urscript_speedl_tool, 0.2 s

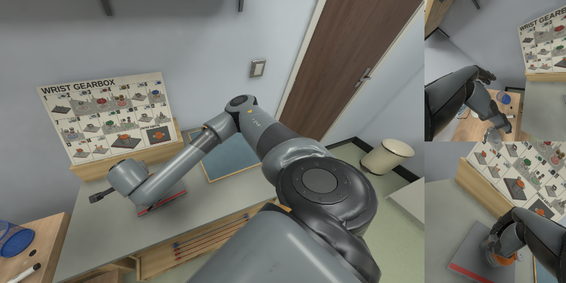R -270 506 280, -1 100 0, -45 -1 89, 17, tips 16 29 123, 25 61 125, 6 63 124, -13 41 62. L -438 168 120, 0 100 0, 88 0 -47, 96, tips 17 13 122, 29 -106 123, 6 -107 125, -18 -107 121. Base. Head -38 45. Camera 600, 0 71 71, 100 0 0

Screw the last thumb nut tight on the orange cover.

speedl(in_tool([0.000, 0.004, 0.000, -0.01, 0.01, 1.02]), a=5) # right
rq_move(251) # right
set_thumb([0.000, 0.000, 0.000]) # right
set_index([0.000, 0.000, 0.000]) # right
set_middle([0.000, 0.000, 0.000]) # right
set_ring([0.000, 0.000, -0.007]) # right
speedl(in_tool([0.000, 0.000, 0.000, 0.00, 0.00, 0.00]), a=5) # left
rq_move(0) # left
set_thumb([0.000, 0.000, 0.000]) # left
set_index([0.000, 0.000, 0.000]) # left
set_middle([0.000, 0.000, 0.000]) # left
set_ring([0.000, 0.000, 0.000]) # left
set_base([0.000, 0.000, 0.00])
set_head([0.00, 0.00])
